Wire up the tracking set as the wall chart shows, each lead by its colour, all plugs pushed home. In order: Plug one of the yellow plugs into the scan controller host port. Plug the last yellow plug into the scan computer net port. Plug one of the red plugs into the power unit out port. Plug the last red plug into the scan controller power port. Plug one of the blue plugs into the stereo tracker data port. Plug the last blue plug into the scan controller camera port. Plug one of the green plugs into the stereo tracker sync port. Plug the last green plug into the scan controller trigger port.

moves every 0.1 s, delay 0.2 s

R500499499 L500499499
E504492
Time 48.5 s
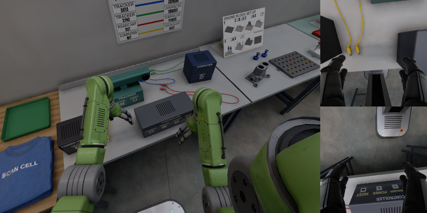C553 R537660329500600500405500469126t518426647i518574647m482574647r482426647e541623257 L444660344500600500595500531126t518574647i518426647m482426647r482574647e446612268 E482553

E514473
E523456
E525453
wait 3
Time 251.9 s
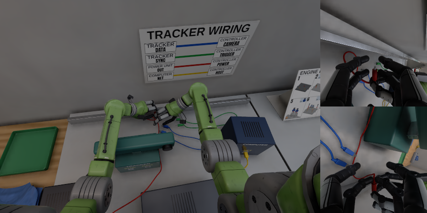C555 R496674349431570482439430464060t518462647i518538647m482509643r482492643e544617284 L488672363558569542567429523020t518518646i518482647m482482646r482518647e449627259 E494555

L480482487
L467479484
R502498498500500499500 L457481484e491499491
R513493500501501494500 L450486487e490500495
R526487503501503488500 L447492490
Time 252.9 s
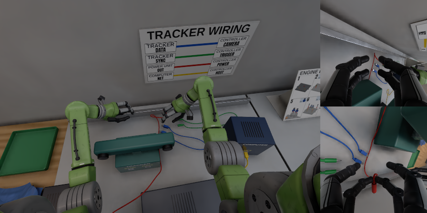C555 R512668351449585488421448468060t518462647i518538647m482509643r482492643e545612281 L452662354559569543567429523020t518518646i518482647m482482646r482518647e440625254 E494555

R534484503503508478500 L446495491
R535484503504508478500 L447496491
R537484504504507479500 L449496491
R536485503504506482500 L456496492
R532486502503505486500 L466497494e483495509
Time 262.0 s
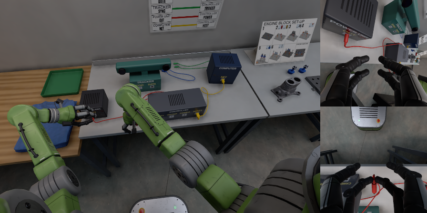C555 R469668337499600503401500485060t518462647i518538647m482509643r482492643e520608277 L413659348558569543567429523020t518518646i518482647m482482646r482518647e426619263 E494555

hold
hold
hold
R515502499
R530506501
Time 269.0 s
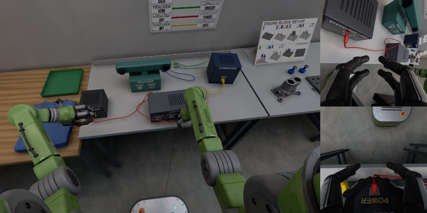C555 R535689354500600503401500486060t518462647i518538647m482512642r482489642e543619276 L413660348558569542567429523020t518518646i518482647m482482646r482518647e426619262 E494555

Rm500509502r500491503
Rm500505504r500495504
Rm500501503
Rm500499503r500500503
hold
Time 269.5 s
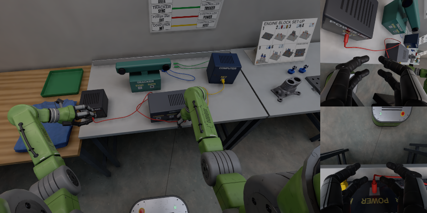C555 R536690355500600503401500486060t518462647i518538647m482522645r482478645e543619276 L413660348558569542567429523020t518518646i518482647m482482646r482518647e426619262 E494555

hold
Rr500501500
hold
R500497498 L502499499501501501500
R499487492500500501500 L506497503506508506500
R497476486501499504500 L510494507512515512500
R491470490502498510500 L513492509517522518500
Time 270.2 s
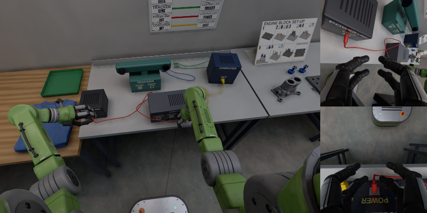C555 R535688353499600503401500486060t518462647i518538647m482521647r482479647e543618275 L414660348558570542570431518020t518518646i518482647m482482646r482518647e426620262 E494555

R486469498503498516500 L515491510519526521500
R483471506504497519500 L515492510520529522500
R481474510504497521500 L514492511520530522500
R480477511504497521500 L513493510519530521500
R480477511505497521500 L513492510519531521500
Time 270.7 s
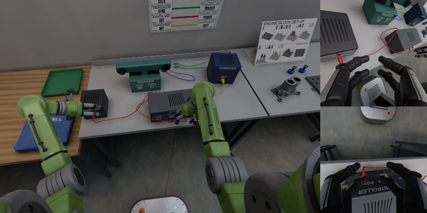C555 R527673354474596508405475481060t518462647i518538647m482521647r482479647e546615271 L420656354551576541585462463020t518518646i518482647m482482646r482518647e429621264 E494555

R481477511506497520500 L513493508518531521500
R481476511506497520500 L512493507517531521500
R479476511505497520500 L511493507517532521500
R478475512505498520500 L511493507516533521500
R479477511505498517500 L511494507515533521500
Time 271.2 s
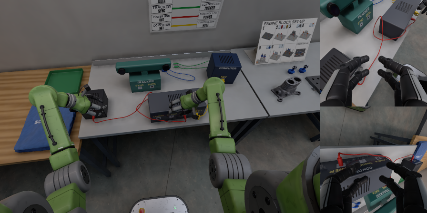C555 R516661360442580514420446473060t518462647i518538647m482521647r482479647e548614274 L426653359544581539556510417020t518518646i518482647m482482646r482518647e432622267 E494555

R482480510504499513500 L511494508515533520500
R489487505502499507500 L511494506514533520500
R496494501501500503500 L510493505514534520500
R500498499501500501500 L511494505513535520500
L511494505512535520500
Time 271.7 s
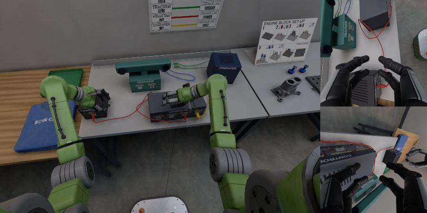C555 R508653364427567516432434468060t518462647i518538647m482521647r482479647e548613276 L431650362536586537492542410020t518518646i518482647m482482646r482518647e434623271 E494555

L511494504511535520500
R500500499 L511493503511535520500
L512494502510535519500
L512494501509536519500
L512494499508536519500
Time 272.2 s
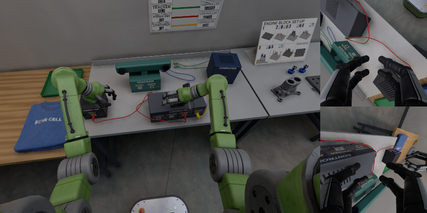C555 R508653364427566517432434468060t518462647i518538647m482521647r482479647e548614276 L436648365527590535428543445020t518518646i518482647m482482646r482518647e437623275 E494555

L512493499508536519500
L512494498507537518500
L513494498506537518500
L513494497506537518500
L513493497505537518500
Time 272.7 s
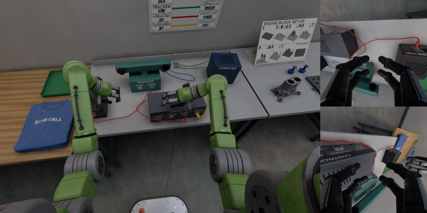C555 R508653364427566517432434468060t518462647i518538647m482521647r482479647e548614276 L442645364518593532402517507020t518518646i518482647m482482646r482518647e441623277 E494555

L514493496504538518500
L514493496503538517500
L514493495503538517500
L515492496502538517500
L516492496501538517500
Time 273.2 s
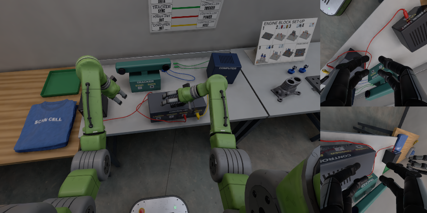C555 R508653364427566517432434468060t518462647i518538647m482521647r482479647e548614276 L449642363509595529428486568020t518518646i518482647m482482646r482518647e446623279 E494555

L516492495500538516500
L517492495500538516500
L517491495499537516500
L516492495499532514500
L514494495499526510500
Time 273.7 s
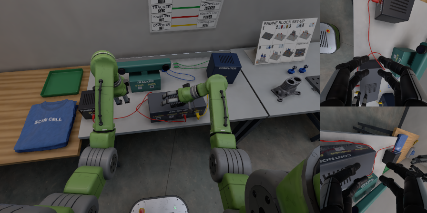C555 R508653364427566517432434468060t518462647i518538647m482521647r482479647e548614276 L457638361500596527492473596020t518518646i518482647m482482646r482518647e452621281 E494555

L508496497499515506500
hold
L500499499
hold
hold
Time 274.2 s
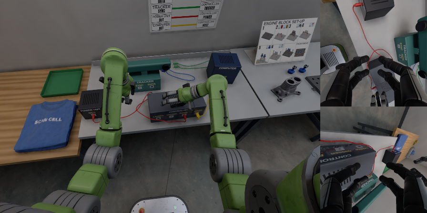C555 R508653364427566517432434468060t518462647i518538647m482521647r482479647e548614276 L461637360497597526518475595020t518518646i518482647m482482646r482518647e454620282 E494555

hold
L500499498
R499500498 L500499497
hold
L499499498
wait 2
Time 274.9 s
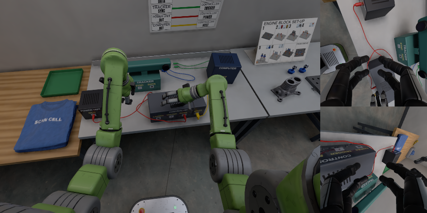C555 R507653364427566517432434468060t518462647i518538647m482521647r482479647e548614276 L461636360497597526518475595020t518518646i518482647m482482646r482518647e454620281 E494555

B501500500
B505499499
B511499497
B518498495
B525498493
B531497491
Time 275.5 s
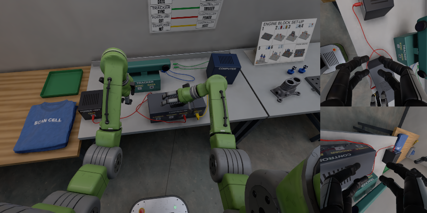C555 R507653365427566517432434468060t518462647i518538647m482521647r482479647e548614279 L461636361497596526518475595020t518518646i518482647m482482646r482518647e454621284 E494555

B536496490
B540495489
B545495488
B549495486
R500499499 B552494485
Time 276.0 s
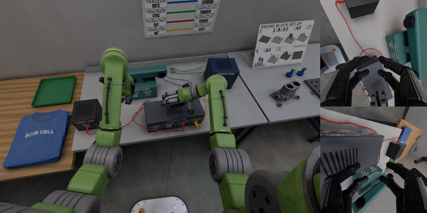C555 R507653364427567517432434468060t518462647i518538647m482521647r482479647e548614279 L461637360497597526518475595020t518518646i518482647m482482646r482518647e454620284 E494555

B554494485
B557494485
B558494484
B559493483
B559493484
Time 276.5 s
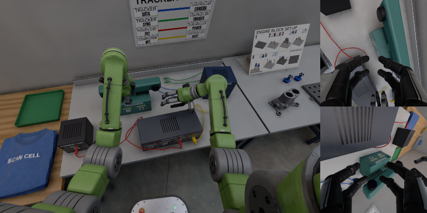C555 R507653364427566517432434468060t518462647i518538647m482521647r482479647e548614279 L461636360497597526518475595020t518518646i518482647m482482646r482518647e454620285 E494555

B558493484
B556494484
B554494485
B551494486
B547494487
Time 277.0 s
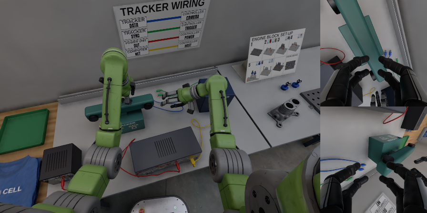C555 R507653364427566517432434468060t518462647i518538647m482521647r482479647e548614278 L461637360497597526518475595020t518518646i518482647m482482646r482518647e454620284 E494555

B543495488
B539496489
B534497491
B528497492
B522498494
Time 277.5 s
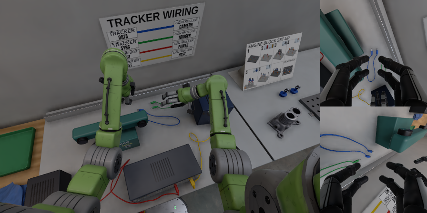C555 R507653363427566517432434468060t518462647i518538647m482521647r482479647e548614276 L461637359497597526518475595020t518518646i518482647m482482646r482518647e454620282 E494555

B516498495
L500498497 B510499498
hold
hold
hold
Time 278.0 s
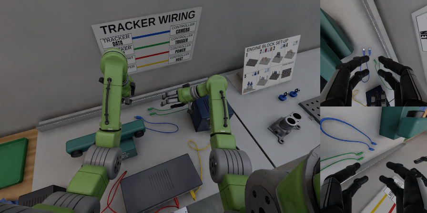C555 R507653363427566517432434468060t518462647i518538647m482521647r482479647e548614275 L461637359497597526518475595020t518518646i518482647m482482646r482518647e454620280 E494555

hold
hold
hold
L499517500498499500500
L498534498496499499500
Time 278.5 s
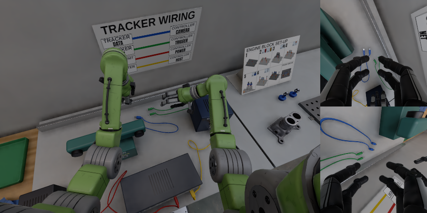C555 R507653364427566517432434468060t518462647i518538647m482521647r482479647e548614277 L461636360497597526518475595020t518518646i518482647m482482646r482518647e454620282 E494555

L496549497493498499500
L496555498492498498500
L496560499490498498500
L496560499490497498500
L496560499491497498500
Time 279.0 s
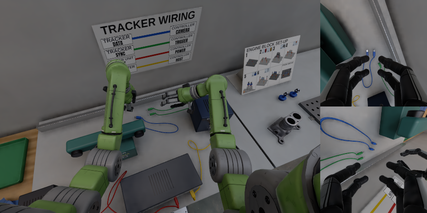C555 R507653364427566517432434468060t518462647i518538647m482521647r482479647e548614276 L460658360498599515515486598020t518518646i518482647m482482646r482518647e453627280 E494555

L496559498492498499500
L497550498495498499500
L498539498498499500500
L499522498
L500508498501500500500
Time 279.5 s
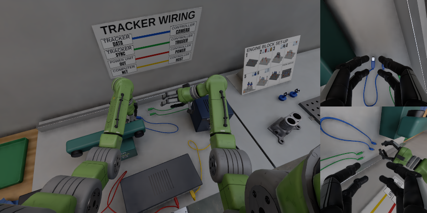C555 R507653364427567517432434468060t518462647i518538647m482521647r482479647e548614276 L458687359500600500510500599020t518518646i518482647m482482646r482518647e452628282 E494555

hold
hold
hold
hold
L500499500
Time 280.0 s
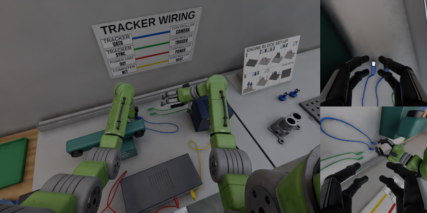C555 R507653364427566517432434468060t518462647i518538647m482521647r482479647e548614276 L458691359500600500511500599020t518518646i518482647m482482646r482518647e452628282 E494555

hold
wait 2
L500509499500501500500
L501517498
L501518498500501500500
L500511499
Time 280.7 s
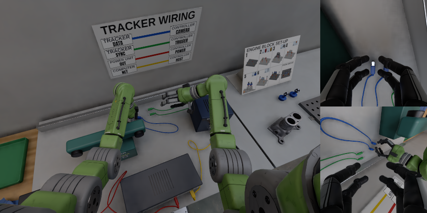C555 R507653364427566517432434468060t518462647i518538647m482521647r482479647e548614276 L458693359500600500511500599020t518518646i518482647m482482646r482518647e452628282 E494555

L500506499
hold
hold
Lr500501500
Lm500509500r500491500
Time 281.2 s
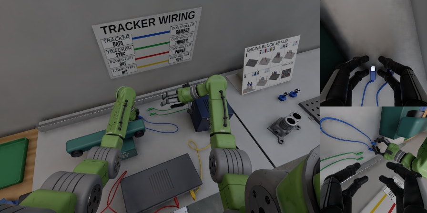C555 R507653364427566517432434468060t518462647i518538647m482521647r482479647e548614276 L458697360500600500512500599020t518518646i518482647m482482646r482518647e452628283 E494555

Lm500518493r500482493
Lm500518493
Lm500517492
Lm500517492
hold
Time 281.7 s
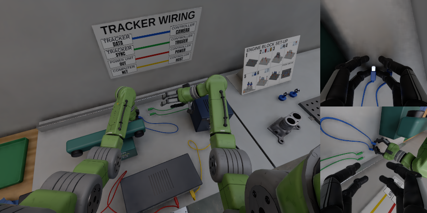C555 R507653364427566517432434468060t518462647i518538647m482521647r482479647e548614276 L458697359500600500512500599020t518518646i518482646m482488645r482512645e452628283 E494555

Lt500500501
hold
hold
Lt500501500
hold
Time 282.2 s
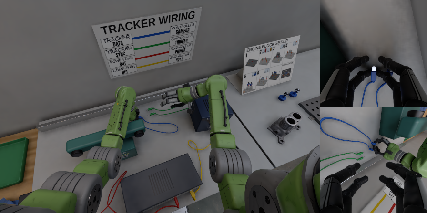C555 R507653364427566517432434468060t518462647i518538647m482521647r482479647e548614276 L458697360500600500512500599019t518517647i518482647m482489645r482513645e452628283 E494555

Lt500501499i500501500
Lt500501499
R498501499500499500500 L499499498
R489510497499494499500 L499488499
R479520494498489498500 L499475500501499499500t500499501i500499500
R471528492498483498500 L499465501501494499500
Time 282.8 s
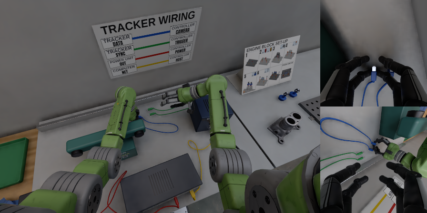C555 R507654364427567516433434467060t518462647i518538647m482521647r482479647e547614278 L458697359500600500512500599020t518519646i518483646m482489645r482513645e452628282 E494555

R468532491497479499500 L499464501501486498500
R470529492497481500500 L499473503501475496500
R476523494498486500500 L499484503502466494500
R486514495500492500500 L499491503502461493500
L499492503502460493500
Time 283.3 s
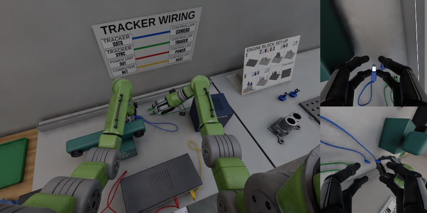C555 R492668360427568490444433452060t518462647i518538647m482521647r482479647e543613290 L458682360503600503487498599019t518518647i518482646m482489645r482513645e451628281 E494555

R500499497500500500500 L499493503501460492500
L499494503500461491500
L499495504499461491500
L499496505499461490500
R500500500 L500497505498461490500
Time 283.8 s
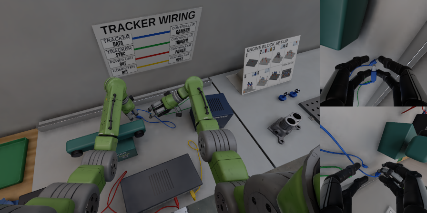C555 R490670359428568486447432449060t518462647i518538647m482521647r482479647e542613292 L458679363513599510426502567019t518518647i518482646m482489645r482513645e448628280 E494555

L500497504498461489500
L500497504497461488500
L500497504496461488500
L500497504496462487500
L500498503495462487500
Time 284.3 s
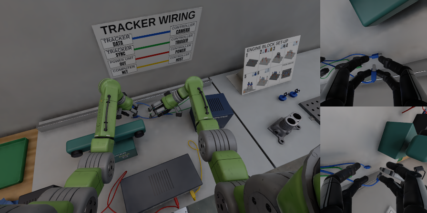C555 R490671359428568486446432449060t518462647i518538647m482521647r482479647e542613291 L458677366521596518402521503019t518518647i518482646m482489645r482513645e447628278 E494555

L501497503494463486500
L502498503494463486500
L502498502493463485500
L502498502493463484500
L503498501492464483500
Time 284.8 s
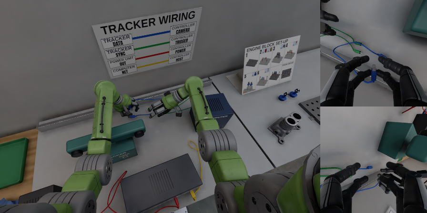C555 R490671359428568486446432449060t518462647i518538647m482521647r482479647e542613291 L459677368529592525429539441019t518518647i518482646m482489645r482513645e445629275 E494555

L504498501491465483500
L504498501490465483500
L504498501490465482500
L505498501489465482500
L506499500489466481500e499504495
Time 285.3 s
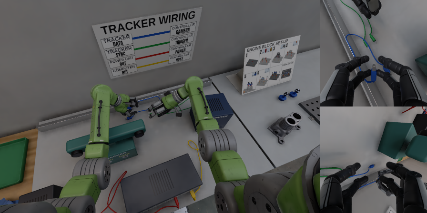C555 R490671359428568486446432449060t518462647i518538647m482521647r482479647e542613292 L461676370537587532491538408019t518518647i518482646m482489645r482513645e444629272 E494555

L506498500488467480500e499504495
L506499498487467480500e499504494
L506497499487468480500e500502494
L507498499487468479500e500503493
L508498498486469478500
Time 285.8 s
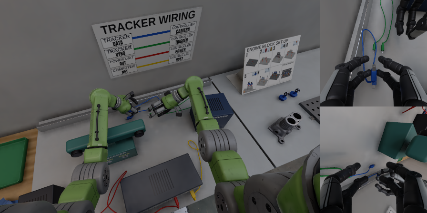C555 R490670359428568486446432449060t518462647i518538647m482521647r482479647e542613292 L464675371545580539555510417019t518518647i518482646m482489645r482513645e444631269 E494555

L509498498485470478500
L509498498484470477500
L509498498484471477500
L510497498484472477500
L510497498484473477500
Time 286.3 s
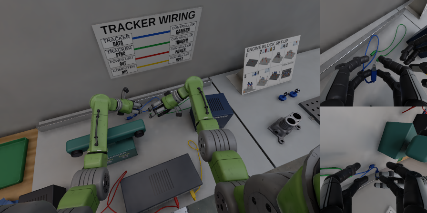C555 R490670359428568486446432449060t518462647i518538647m482521647r482479647e542613292 L468674371552573545585464461019t518518647i518482646m482489645r482513645e444632265 E494555

L510498498486477480500
L508499497489482484500
L505498498493490491500
hold
L500499499500500499500
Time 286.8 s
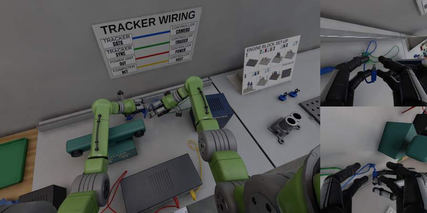C555 R490670359428568486446432449060t518462647i518538647m482521647r482479647e542613292 L473673370557566550573432506019t518518647i518482646m482489645r482513645e445632261 E494555

L500500499
hold
hold
hold
hold
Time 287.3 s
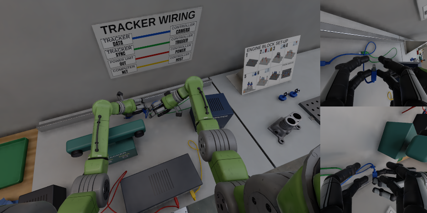C555 R490670359428568486446432449060t518462647i518538647m482521647r482479647e542613292 L473673370557565550572431508019t518518647i518482646m482489645r482513645e445632262 E494555

hold
R492505498501501499500
R484511496501501498500
R481515495501501498500
R483513496
R486511496
R490508497
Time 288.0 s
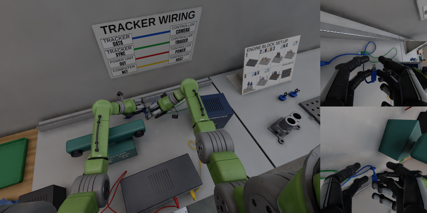C555 R484675358429569488444434449060t518462647i518538647m482521647r482479647e539615291 L473673370557565550572431507019t518518647i518482646m482489645r482513645e445632262 E494555

R495505498
hold
hold
hold
hold
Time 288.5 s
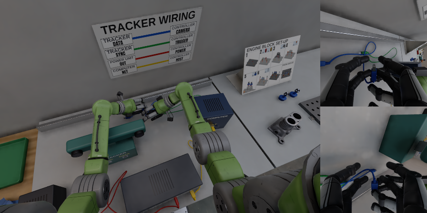C555 R481678357429569488444434449060t518462647i518538647m482521647r482479647e538616291 L473673370557565550572431507019t518518647i518482646m482489645r482513645e445632262 E494555

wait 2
Rm500490501r500510501
Rm500483495r500517495
Rm500482494r500518494
Rm500484493r500516493
Rm500483491r500517491
hold
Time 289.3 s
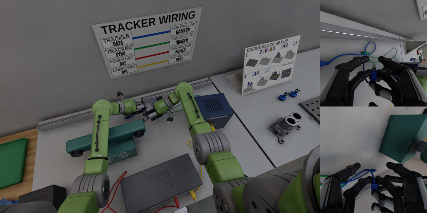C555 R481678357429569488444434449060t518462647i518538647m482509644r482491644e538616291 L473673370557565550572431507019t518518647i518482646m482489645r482513645e445632262 E494555

hold
hold
hold
Lm500491499r500509500
Lm500492498r500509499
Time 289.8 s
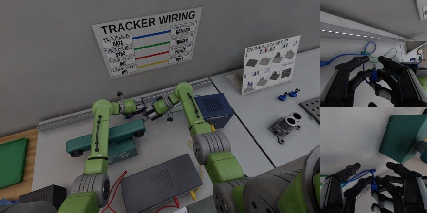C555 R481679357429569488444434449060t518462647i518538647m482508644r482492644e538616291 L473673370557565550572431508019t518518647i518482646m482490645r482514646e445632262 E494555

Lm500492498r500509498
Lm500493501r500505500
Lm500497502r500499501
Lm500500503r500496502
hold
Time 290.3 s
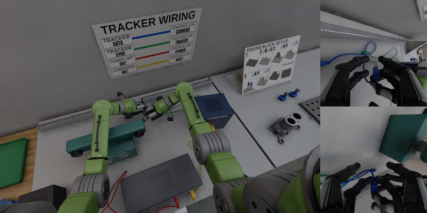C555 R481678358429569488444434449060t518462647i518538647m482508643r482492644e538616291 L473673370557565550572431508019t518518647i518482646m482480644r482523645e445632262 E494555

Lm500502502r500497501
hold
hold
Lr500499500
hold
L499497498
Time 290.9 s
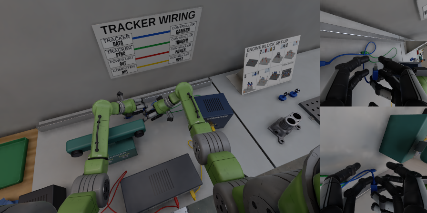C555 R481678357429569488444434449060t518462647i518538647m482508643r482492644e538616291 L473673370557565550572431507019t518518647i518482646m482482647r482519647e445632262 E494555

L491487492
L483474487
L481458489
R501498497500500498500 L482447496500500501500
R509492492500501493500 L485441504
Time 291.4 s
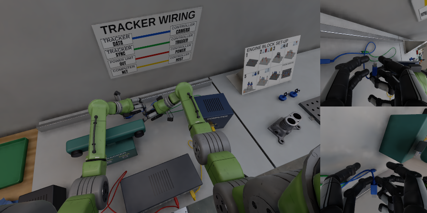C555 R481678357429569488444434449060t518462647i518538647m482508643r482492644e538616290 L469666367557565550572431508019t518518647i518482646m482482647r482518646e444631259 E494555

R517486486499502488500 L489442508
R523483480499503483500 L493448509e494485524
R523482479498504479500 L494458507
R522482480498504477500 L496476504
R521483481499504477500 L498490501
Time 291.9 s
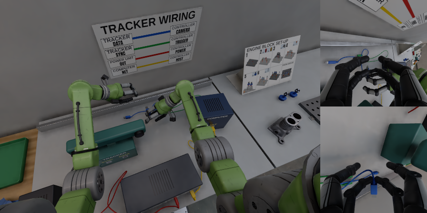C555 R488674352443581490431446452060t518462647i518538647m482508643r482492644e539615281 L463639370556566550573432508019t518518647i518482646m482482647r482518646e441624268 E494555

R521484481499504477500 L500498499
R521484481499504477500
R522483480500505477500
R523483480500505477500
R523484480500504480500e497493489
